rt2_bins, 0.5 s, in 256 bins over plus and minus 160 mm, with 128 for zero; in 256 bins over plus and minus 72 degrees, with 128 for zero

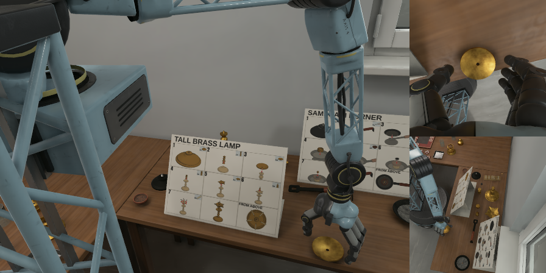R 400 -514 50, 0 0 -100, -43 -90 0, 108, tips 0 -66 176, 30 65 178, 0 65 178, -30 65 178. Camera -279 -336 805, 83 23 -50, 22 -97 -7

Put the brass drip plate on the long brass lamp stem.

0 129 128 128 128 128 166 75 128 128 128 128 128 128 128 128 128 128 128 128
